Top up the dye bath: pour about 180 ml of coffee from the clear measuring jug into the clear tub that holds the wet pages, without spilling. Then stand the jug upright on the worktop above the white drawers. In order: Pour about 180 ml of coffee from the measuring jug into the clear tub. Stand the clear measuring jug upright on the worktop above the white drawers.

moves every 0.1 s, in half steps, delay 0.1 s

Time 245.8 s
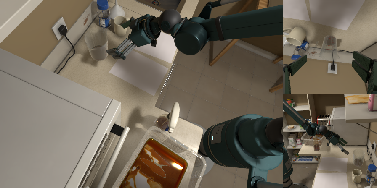C568 R489665384434571524472507404164e639515297

hold
hold
hold
hold
hold
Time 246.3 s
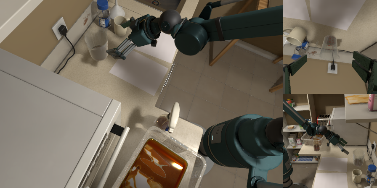C568 R489665384434571524472507404164e640515297

hold
hold
hold
hold
hold
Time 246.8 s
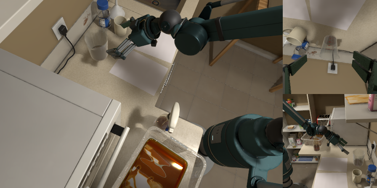C568 R489665384434571524472507404164e640515297

hold
hold
hold
hold
hold
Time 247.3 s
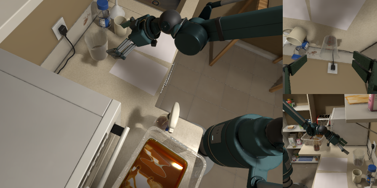C568 R489665384434571524472507404164e640515297

done
